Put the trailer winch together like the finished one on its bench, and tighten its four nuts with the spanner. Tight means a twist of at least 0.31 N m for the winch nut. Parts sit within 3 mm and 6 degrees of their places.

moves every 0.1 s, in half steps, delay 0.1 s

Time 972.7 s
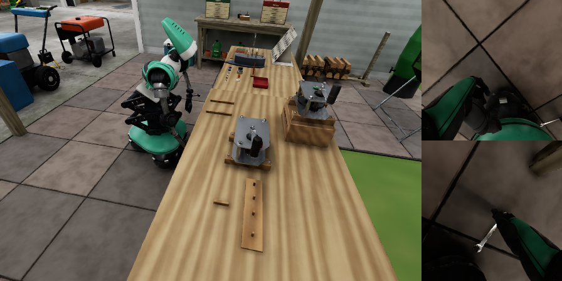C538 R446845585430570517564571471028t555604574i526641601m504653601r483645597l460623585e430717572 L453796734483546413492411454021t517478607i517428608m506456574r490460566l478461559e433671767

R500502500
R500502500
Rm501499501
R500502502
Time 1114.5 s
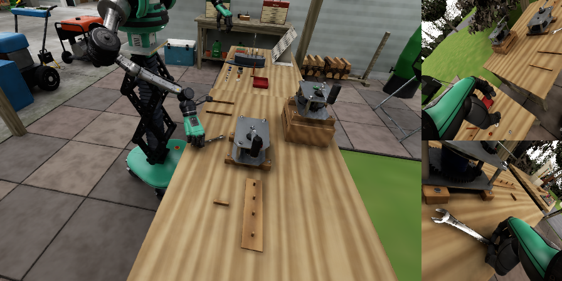C538 R488651425500600501539501408001t517534607i519555607m507544563r490542556l478542551e406558439 L519571604500600500418500558036t515478624i524428625m507427625r490460566l479461560e446467653

R487500492500518500500
R487500492500518500500e506498499
R488500490500520500500
R490498490500520502500
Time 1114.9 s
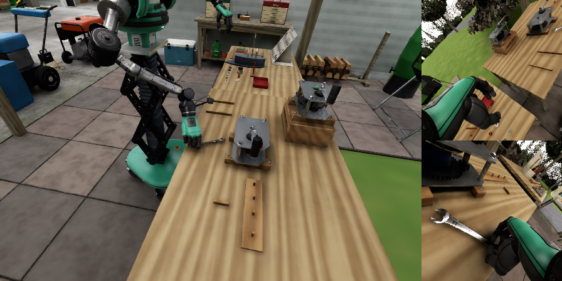C538 R486651423501600500526500403001t517534607i519555607m507544563r490542556l478542551e407557439 L519571604500600500418500558036t515478624i524428625m507427625r490460566l479461560e446467653

R493500495500520502500
R499500496500518500500
R502500498500518500500
R504498499500520500500
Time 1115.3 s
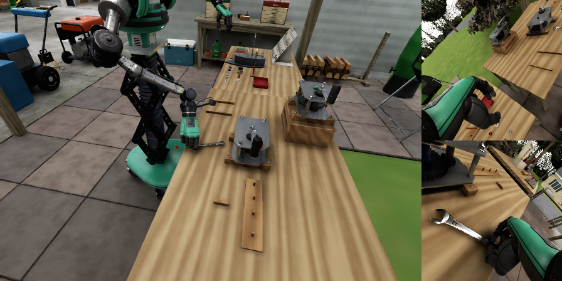C538 R485652422500600501512501401001t517534607i519555607m507544563r490542556l478542551e408560440 L519571604500600500418500558036t515478624i524428625m507427625r490460566l479461560e446467653

R506498499500520500500
R508500499500518500500
R510500500500518500500
R514500503500520500500
